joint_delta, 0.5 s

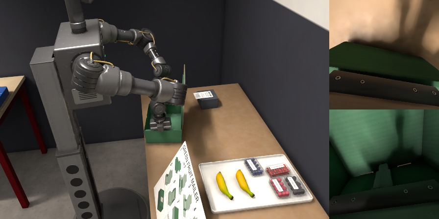R joints 65 -6 -117 85 -66 -27 107, 371 3 810, 8 -4 -100, 97 -24 8, 0. L joints 68 33 -116 98 -50 -28 47, 431 246 809, 9 -1 -100, 97 -23 9, 0. Torso joints 881. Base. Camera 166 -1257 1835, 15 82 -55, 98 -21 -5

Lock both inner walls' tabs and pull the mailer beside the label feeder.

R480476468487487436533500 L478523479510584430454500 T501 B500500500
